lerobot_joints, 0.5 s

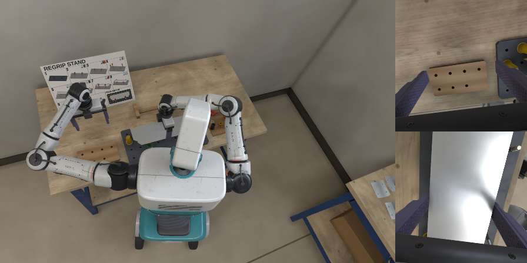R joints 121 -7 -121 87 -52 62 -35, 400 74 76, 0 0 -100, -94 -35 0, 111. L joints 60 81 -35 113 96 -115 52, 355 422 169, 1 -1 -100, 35 -94 1, 128. Torso joints 357. Base. Camera -293 88 1328, 48 -14 -87, -1 -99 15
{"right_j1.pos": 121.2, "right_j2.pos": -7.0, "right_j3.pos": -120.8, "right_j4.pos": 86.8, "right_j5.pos": -52.2, "right_j6.pos": 62.3, "right_j7.pos": -34.9, "right_grip.pos": 87, "left_j1.pos": 59.9, "left_j2.pos": 80.9, "left_j3.pos": -34.6, "left_j4.pos": 112.6, "left_j5.pos": 96.1, "left_j6.pos": -114.8, "left_j7.pos": 51.6, "left_grip.pos": 100, "t1.pos": 356.9, "forward.pos": 0.0, "left.pos": 0.0, "turn_left.pos": 0.0}

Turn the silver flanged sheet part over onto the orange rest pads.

{"right_j1.pos": 120.3, "right_j2.pos": -7.9, "right_j3.pos": -121.3, "right_j4.pos": 86.2, "right_j5.pos": -52.8, "right_j6.pos": 62.0, "right_j7.pos": -35.1, "right_grip.pos": 79, "left_j1.pos": 59.9, "left_j2.pos": 81.0, "left_j3.pos": -34.6, "left_j4.pos": 112.7, "left_j5.pos": 96.2, "left_j6.pos": -114.7, "left_j7.pos": 51.6, "left_grip.pos": 100, "t1.pos": 357.0, "forward.pos": 0.0, "left.pos": 0.0, "turn_left.pos": 0.0}
